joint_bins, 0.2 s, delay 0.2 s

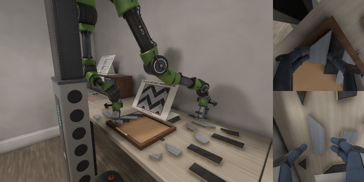R joints 18 22 53 17 -37 154, 619 -376 864, -1 0 -100, -100 3 1, 60, tips 0 -39 145, 12 39 146, -12 39 146. L joints -85 -11 88 -32 -105 -50, 160 -11 843, 2 2 -100, 70 71 3, 43, tips 0 30 146, 12 -30 146, -12 -30 146. Torso joints 811. Base. Camera -252 -744 1235, 61 77 -21, 78 -62 -1

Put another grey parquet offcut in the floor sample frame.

128 128 128 128 128 128 122 128 128 128 128 128 128 128 128 128 128 128 128 128 128 128 90 128 133 129 128 124 128 128 123 129 128 128 128 128
